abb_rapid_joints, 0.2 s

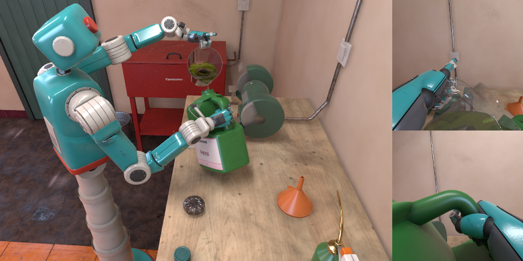R joints 14 8 24 111 31 -31 35, 428 -271 1156, 91 36 -21, 42 -76 50, 0, tips 24 43 67, 13 23 47, 4 22 47, -6 19 44, -14 19 43. L joints 106 -7 -74 20 118 -46 19, 492 -108 1302, -4 -81 -59, -96 20 -21, 0, tips 42 -63 52, 14 -25 42, 3 -25 40, -8 -25 38, -19 -29 37. Torso joints 493. Camera -166 -793 1657, 52 61 -60, 75 -66 -1
T_ROB_R: MoveAbsJ [14.4,7.9,24.4,111.3,30.6,-30.6,35.4], vmax, fine, tool0;
T_ROB_R: g_MoveTo 0.0;
T_ROB_R: Set_thumb [23.7,43.2,67.0];
T_ROB_R: Set_index [13.1,23.1,47.2];
T_ROB_R: Set_middle [3.8,22.2,47.0];
T_ROB_R: Set_ring [-5.7,19.4,44.2];
T_ROB_R: Set_little [-14.2,18.7,43.1];
T_ROB_L: MoveAbsJ [105.7,-7.3,-73.7,19.9,117.7,-45.8,18.9], vmax, fine, tool0;
T_ROB_L: g_MoveTo 0.0;
T_ROB_L: Set_thumb [42.2,-63.4,52.3];
T_ROB_L: Set_index [14.0,-25.1,41.9];
T_ROB_L: Set_middle [2.6,-24.8,40.1];
T_ROB_L: Set_ring [-8.4,-25.3,38.0];
T_ROB_L: Set_little [-19.4,-29.4,36.9];
Set_torso [493.2];

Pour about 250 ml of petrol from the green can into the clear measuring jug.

T_ROB_R: MoveAbsJ [14.5,7.7,24.7,111.6,30.3,-31.6,35.6], vmax, fine, tool0;
T_ROB_R: Set_thumb [22.1,47.3,64.6];
T_ROB_R: Set_index [14.7,30.1,35.3];
T_ROB_R: Set_middle [4.2,29.2,37.0];
T_ROB_R: Set_ring [-6.5,28.3,35.1];
T_ROB_R: Set_little [-14.2,27.7,29.1];
T_ROB_L: MoveAbsJ [105.7,-7.1,-72.8,20.3,116.1,-46.2,19.3], vmax, fine, tool0;
T_ROB_L: Set_thumb [42.2,-63.1,52.7];
T_ROB_L: Set_index [15.0,-26.9,38.8];
T_ROB_L: Set_middle [3.2,-27.5,35.8];
T_ROB_L: Set_ring [-8.2,-27.5,34.8];
T_ROB_L: Set_little [-19.5,-30.2,36.9];
Set_torso [494.5];
